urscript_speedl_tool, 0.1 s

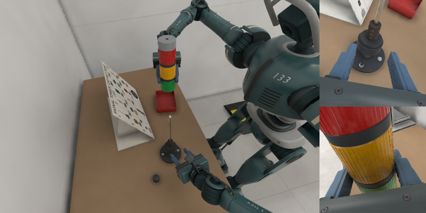R 10 401 516, 1 30 -96, -100 -1 -2, 57. L 47 642 330, -40 45 80, 89 -1 45, 50. Base. Camera 757, -4 73 68, 100 5 0

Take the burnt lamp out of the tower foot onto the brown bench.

speedl(in_tool([0.000, 0.000, 0.000, 0.00, 0.00, 0.00]), a=5) # right
rq_move(141) # right
speedl(in_tool([0.004, -0.004, 0.047, -0.01, 0.04, -0.01]), a=5) # left
rq_move(158) # left
set_base([0.000, 0.000, 0.00])
